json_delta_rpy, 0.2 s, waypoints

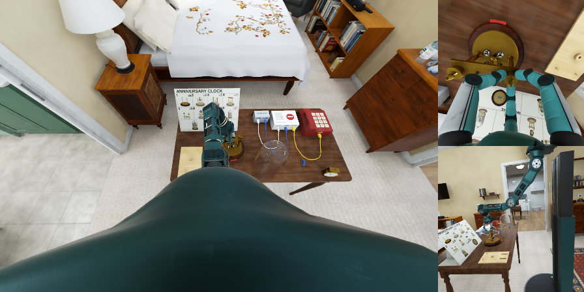R 542 -59 154, 0 0 -100, 26 97 0, 19, tips 0 -18 152, 15 9 152, -16 9 152. Base. Head -3 62. Camera 94 -3 917, 46 -2 -89, -5 -100 0

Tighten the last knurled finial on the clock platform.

{"arm": {"position": {"x": 0.9, "y": -0.3, "z": 1.0}, "rotation": {"roll": 0.0, "pitch": 0.0, "yaw": -26.0}, "grip": 0.03, "thumb": {"thumb_x": 0.0, "thumb_y": 8.5, "thumb_z": -3.6}, "index": {"index_x": -10.1, "index_y": -6.1, "index_z": -5.0}, "middle": {"middle_x": 11.5, "middle_y": -6.7, "middle_z": -5.8}}}
